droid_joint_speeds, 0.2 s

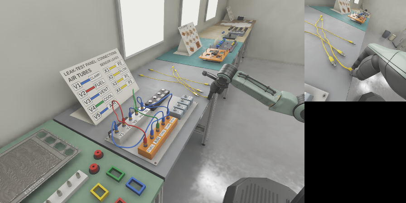R joints -1 3 108 -38 -95 88, 548 -124 872, 26 -2 -96, -2 -100 2, 0, tips 20 39 150, 22 62 150, 8 53 79, -13 50 70. Torso joints 692. Base. Camera 374 808 1410, 45 -70 -55, -85 -53 -2

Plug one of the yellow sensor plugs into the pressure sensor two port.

[0.01, -0.04, 0.04, 0.02, 0.03, -0.05, 1.00, -0.002, -0.010, 0.001, -0.002, 0.014, 0.000, 0.000, 0.000, 0.000, 0.000, 0.000, 0.000, 0.000, 0.000, 0.000, 0.00]
